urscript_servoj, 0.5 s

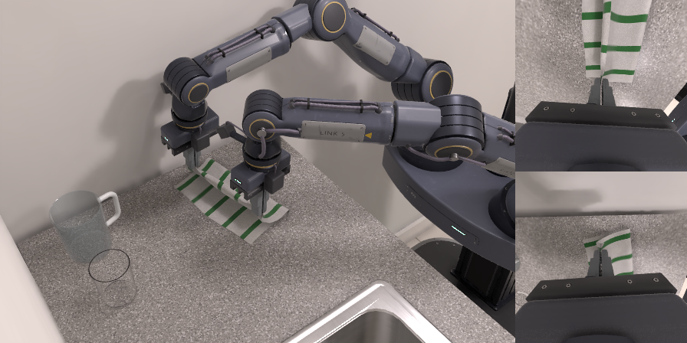R joints 1 46 1 48 -29 86 87, 619 -318 978, 1 -15 -99, -100 -7 0, 2. L joints -33 68 10 31 -26 90 -41, 583 -124 977, 7 -4 -100, -98 -17 -6, 3. Torso joints 449. Camera 987 526 1797, -39 -62 -69, -82 57 -5
servoj([0.0204, 0.8026, 0.0152, 0.8294, -0.5135, 1.5015, 1.5257]) # right
rq_move(250) # right
servoj([-0.5813, 1.1899, 0.1750, 0.5326, -0.4504, 1.5626, -0.7232]) # left
rq_move(249) # left
set_torso([0.449])

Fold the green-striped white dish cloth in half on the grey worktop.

servoj([0.0316, 0.9064, 0.0026, 0.7775, -0.5161, 1.4436, 1.5350]) # right
rq_move(255) # right
servoj([-0.5410, 1.2368, 0.1659, 0.5640, -0.4591, 1.4473, -0.7372]) # left
rq_move(243) # left
